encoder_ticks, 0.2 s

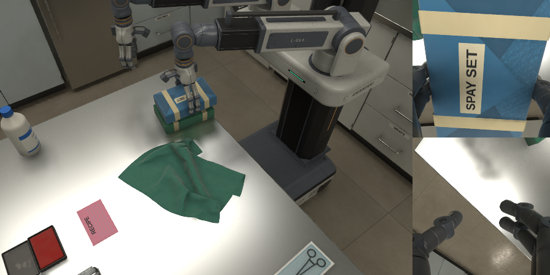R joints 8 101 162 0 -101 -57, 617 -247 1033, 0 0 -100, 65 76 0, 45, tips 0 -32 146, 12 30 147, -12 30 147. L joints -22 97 100 0 -96 104, 532 -20 980, 0 0 -100, -13 -99 0, 109, tips 0 65 146, 12 -61 148, -12 -61 148. Torso joints 655. Camera 963 734 1810, -36 -53 -77, -82 57 0
2136,3200,162,2050,897,1395,45,0,-32,146,12,30,147,-12,30,147,1802,3148,100,2046,950,3231,109,0,65,146,12,-61,148,-12,-61,148,655

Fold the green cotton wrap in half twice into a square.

2136,3200,162,2049,898,1396,45,0,-31,145,12,30,147,-12,30,147,1785,3139,103,2047,961,3244,93,0,52,149,12,-49,149,-12,-46,150,655
